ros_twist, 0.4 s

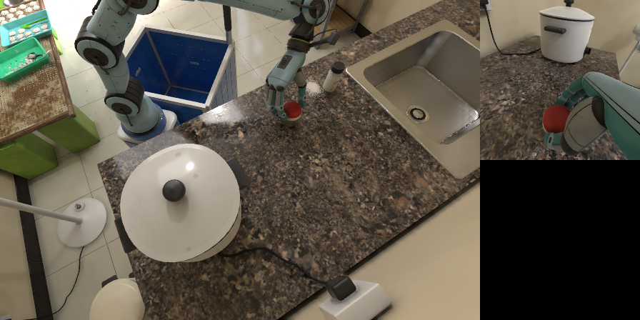R 257 649 62, 30 36 -88, 77 -64 0, 54, tips 19 18 148, 26 90 149, 4 90 149, -14 83 145, -33 86 130. Camera 713 623 649, -39 -13 -91, -26 96 -3

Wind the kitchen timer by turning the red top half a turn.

twist: {linear: {x: 0.002, y: 0.000, z: 0.001}, angular: {x: -0.02, y: 0.00, z: 1.62}}
gripper: {position: 0.039}
thumb: {thumb_x: 0.000, thumb_y: 0.000, thumb_z: 0.000}
index: {index_x: 0.000, index_y: 0.000, index_z: 0.000}
middle: {middle_x: 0.000, middle_y: 0.000, middle_z: 0.000}
ring: {ring_x: 0.000, ring_y: 0.000, ring_z: 0.000}
little: {little_x: 0.000, little_y: 0.000, little_z: 0.000}
